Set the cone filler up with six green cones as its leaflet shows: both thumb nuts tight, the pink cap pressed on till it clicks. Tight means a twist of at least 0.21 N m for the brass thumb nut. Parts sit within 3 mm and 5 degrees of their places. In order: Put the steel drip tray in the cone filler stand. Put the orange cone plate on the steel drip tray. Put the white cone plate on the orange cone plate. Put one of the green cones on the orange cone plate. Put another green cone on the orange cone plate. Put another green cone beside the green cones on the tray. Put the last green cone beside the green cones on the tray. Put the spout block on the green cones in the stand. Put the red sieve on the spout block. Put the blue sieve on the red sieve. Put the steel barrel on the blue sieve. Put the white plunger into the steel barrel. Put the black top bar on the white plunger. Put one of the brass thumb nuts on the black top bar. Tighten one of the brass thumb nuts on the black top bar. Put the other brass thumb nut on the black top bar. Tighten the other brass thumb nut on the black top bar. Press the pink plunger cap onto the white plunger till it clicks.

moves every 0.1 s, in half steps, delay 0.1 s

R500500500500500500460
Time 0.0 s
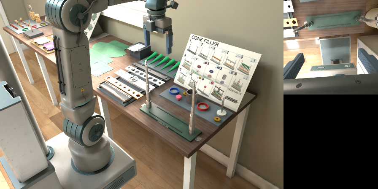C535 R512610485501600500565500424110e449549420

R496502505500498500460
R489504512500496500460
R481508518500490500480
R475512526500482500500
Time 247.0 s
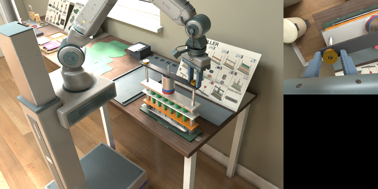C535 R543640459499600500437500578038e477542503

R500500500500396500500
R500500500500396500500
R498500499500396500500
R500500500500396500500
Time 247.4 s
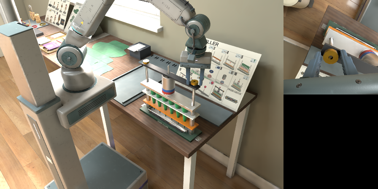C535 R544640459500600499400500510038e475540498

R500498500500396500500
R500498500500396500500
R500500500500396500500
R500500500500396500500e490498468
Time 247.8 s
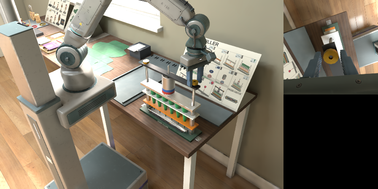C535 R545639459501600499423500436038e473539492

R500500500500396500500
R500500500500396500500
R499500502500396500500
R500500500500396500500
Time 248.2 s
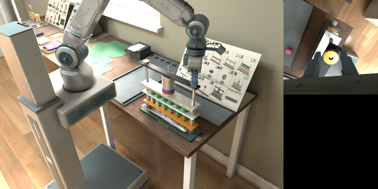C535 R546640460501600500492500400038e471539486

R500500500500396500500
R500500500500396500500
R500500500500396500500
R500500500500396500500
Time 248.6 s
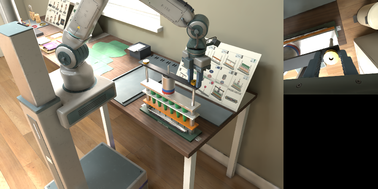C535 R546640461501600501565500424038e469539481

R500500500500396500500
R500500500500396500500
R500500500500396500500e490504470
R500500500500396500500
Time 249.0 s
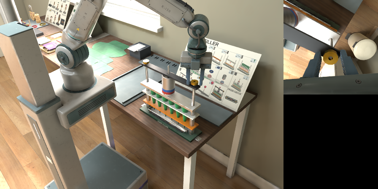C535 R545640462500600501600500493038e468540475

R498500499501396498500
R499500502501420498500
R500500500500462500500
R500500500
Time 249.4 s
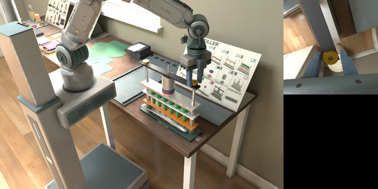C535 R544640462500600501588500548038e466541471

hold
hold
hold
R500500500500544500462
R500500500500588500500
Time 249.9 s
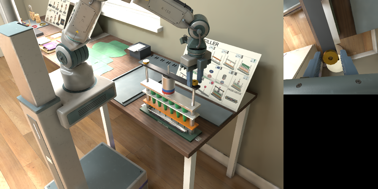C535 R544640462500600501593500536033e467541472

R500500500500602500500
R499500502500602500500
R499500502500602500500
R499498502500604500500
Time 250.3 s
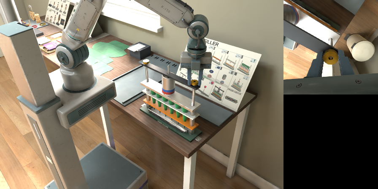C535 R545640461501600501592500460028e468540478

R499498502500604500500
R499500502500602500500
R499500502500602500500e507500519
R499500502500604500500
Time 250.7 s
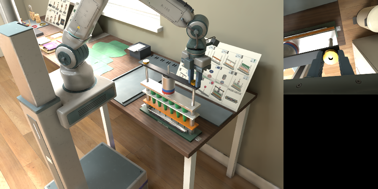C535 R546640461501600500537500407028e470539483

R499500502500604500500
R499500502500602500500
R499498502500602500500
R499498502502604501500
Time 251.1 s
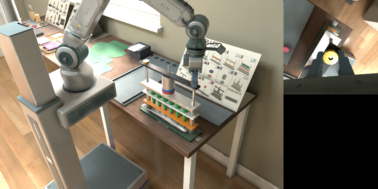C535 R546640459501600499460500408028e471539489

R499498502502604501500
R499500502500602500500
R499500502500602500500
R499500502500604500500
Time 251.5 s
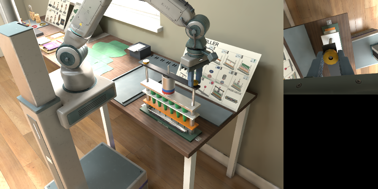C535 R545640459500600499407500463028e474540494

R499498502500604500500
R499498502500604500500e507504519
R499498502500602500500
R499498502502602501500
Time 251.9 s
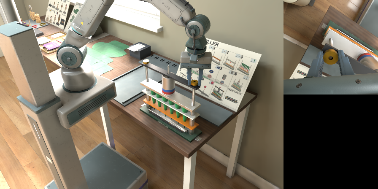C535 R544640459499600499408500540028e476541499

R499498502500604500500
R499498502500604500500
R499500502500602500500
R499500502500596500500
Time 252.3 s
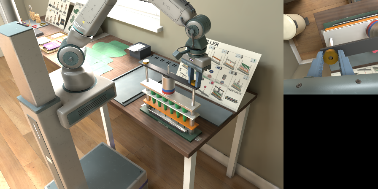C535 R543640460499600500463500593028e478543505

R499498502500560500500
R499498502500520500500
hold
hold
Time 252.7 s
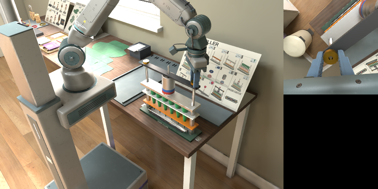C535 R543640460499600500490500599028e479544508

R499498502500500500514
R499498502500500500510
hold
hold
R501502498500474500500
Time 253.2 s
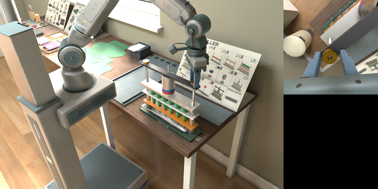C535 R543640460499600500490500599038e479544508

R500502500500432500500
R501500498500406500500
R501498498500398500500
R500498500500396500500
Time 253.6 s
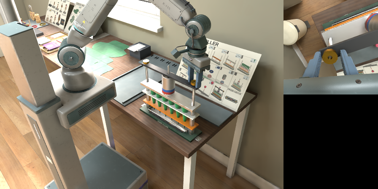C535 R543640459499600500441500581038e477542503

R499500502500396500500
R500500500500396500500
R500500500500396500500
R500500500502396501500
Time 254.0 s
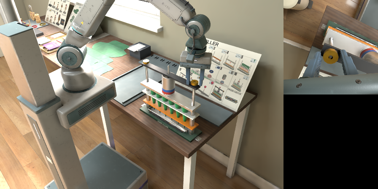C535 R544640459500600499401500515038e475541497

R498498499502396501500
R500498500500396500500
R500500500500396500500e488496469
R500502500500396500500
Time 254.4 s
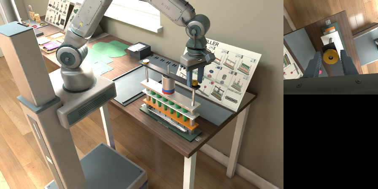C535 R545640459500600499420500440038e473540491

R501500498500396500500
R499500502500396500500
R499500502500396500500
R500500500500396500500
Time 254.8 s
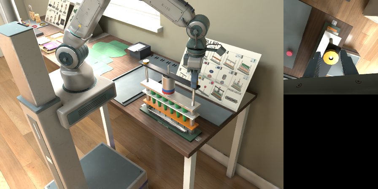C535 R546640460500600500487500401038e471539486

R501498498500396500500
R500498500500396500500
R500500500500396500500
R500500500500396500500
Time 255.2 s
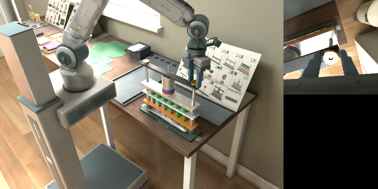C535 R546640461501600500562500421038e469540481

R500500500500396500500
R498500499500396500500
R498500501500396500500e490504468
R499500502502396501500
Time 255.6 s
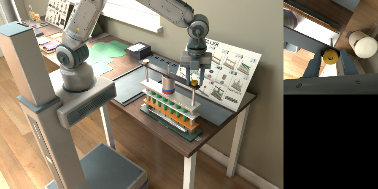C535 R545640462500600500599500489038e467540475

R500500500502396501500
R500500500500420500500
R500500500501462498500
R500500500501490498500
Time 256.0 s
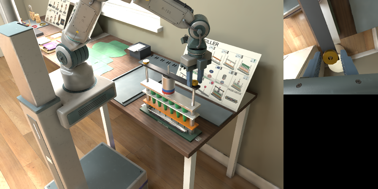C535 R544640462500600501586500551038e466541471

hold
hold
R499500502500544500462
R500500500500588500500
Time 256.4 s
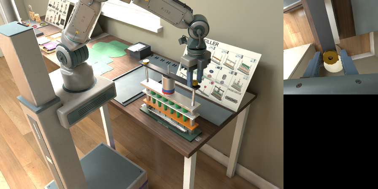C535 R544640462500600501587499549038e466541472

R500500500500604500500
R500500500500604500500
R500500500499602502500
R500500500500602500500
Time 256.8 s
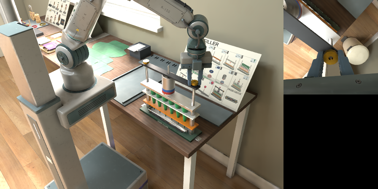C535 R545640462501600501597499474027e468540478

R500500500500604500500
R499500502502604501500
R499500502500604500500
R499500502500602500500
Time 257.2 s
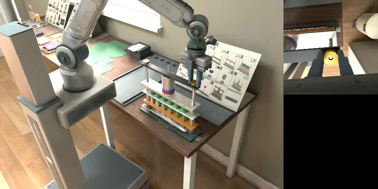C535 R546640461501600500550499413027e470539484

R499500502502602501500e506500516
R499500502502604501500
R499500502500604500500
R499500502502604501500
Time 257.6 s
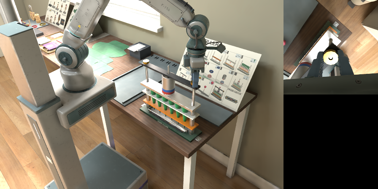C535 R546640460501600499474499403027e471539488

R499500502502602501500
R499500502500602500500
R499500502500604500500
R499500502500604500500
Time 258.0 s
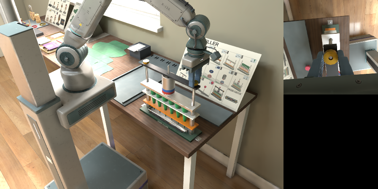C535 R545640459500600499413499450027e474540494

R499500502500602500500
R499500502500602500500
R499500502500604500500
R499500502500604500500e507506519
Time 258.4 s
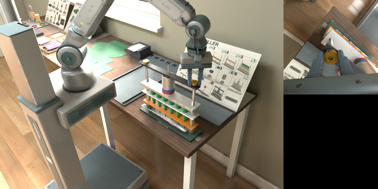C535 R544640458499600499403499526027e476541500

R499500502500604500500
R501500502500602500500
R501500502500602500500
R501500502500596500500
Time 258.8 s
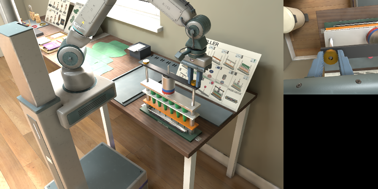C535 R543640459499600500450499586027e478543505

R501500502500560500500
hold
R501500502500502500500
hold
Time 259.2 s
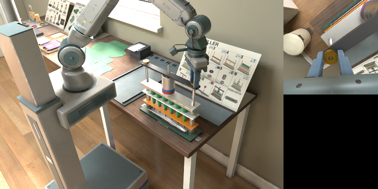C535 R543640460499600500484500599027e479544507

R501500502500500500514
R501500502500498500511
R500500500500498500500
hold
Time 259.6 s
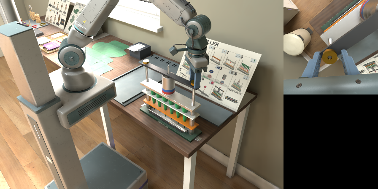C535 R543640460499600500484500599038e479544507

R499500498500492500500
R500500500500456500500
R500500500500418500500
R499498498500400500500
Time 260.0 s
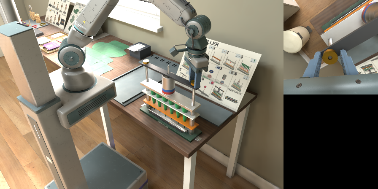C535 R543640460499600500462500593038e478543505

R498500499500396500500
R500500500500396500500
R502500501500396500500
R500500500500396500500
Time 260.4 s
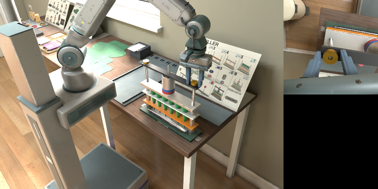C535 R544640459499600499408500539038e476541499

R499500502502396501500
R500498500502396501500
R500498500500396500500
R500500500500396500500
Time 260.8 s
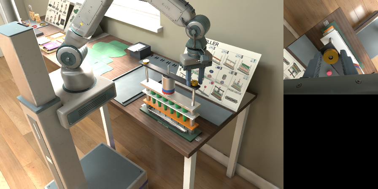C535 R545640459500600499408500461038e473540493

R500500500500396500500
R500500500500396500500
R500500500500396500500e489496468
R500500500500396500500
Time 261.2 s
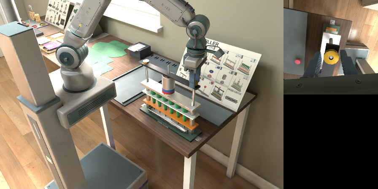C535 R546640460500600499463499407038e471539487

R501500498500396500500
R499500502500396500500
R499500502500396500500
R498500499500396500500
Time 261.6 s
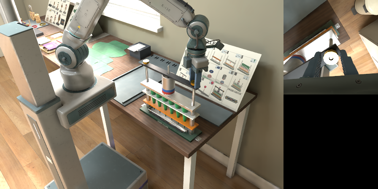C535 R546640461501600500540499409038e470539482

R500500500500396500500
R500500500500396500500
R500500500500396500500
R500500500500396500500
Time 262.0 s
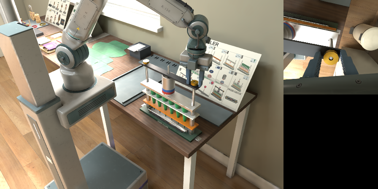C535 R545640462501600500594499465038e468540477

R500500500500396500500
R500500500500396500500
R500500500500396500500
R500500500500396500500e491510466
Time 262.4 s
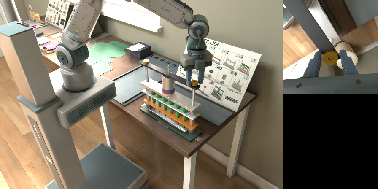C535 R544640462500600501591500542038e467541471

R500500500500404500500
R498500499502440501500
R500498500
R500498500500498500500
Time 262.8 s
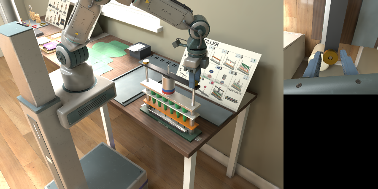C535 R543640461499600501554500584038e465543467

R500500500
R499500502500508500462
R499500502500544500500
R500500500500582500500
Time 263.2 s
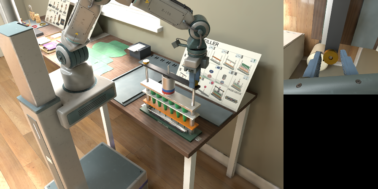C535 R543640461499600501560499580027e466542468

R499500502500600500500
R499500502500604500500
R499500502500604500500
R500500500500604500500
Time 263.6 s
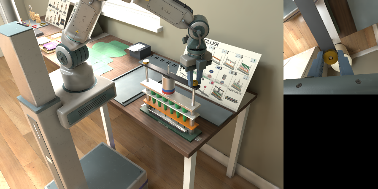C535 R544640462500600501598499518027e467540474

R500500500500602500500
R500500500500602500500
R499500502500604500500
R499500502500604500500
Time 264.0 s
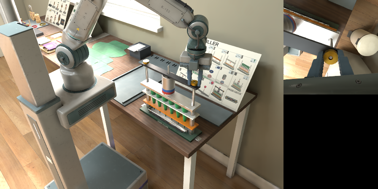C535 R545640461501600501583499444027e469540480

R499500502500604500500
R499500502500602500500
R499500502500602500500e508500517
R499500502500604500500
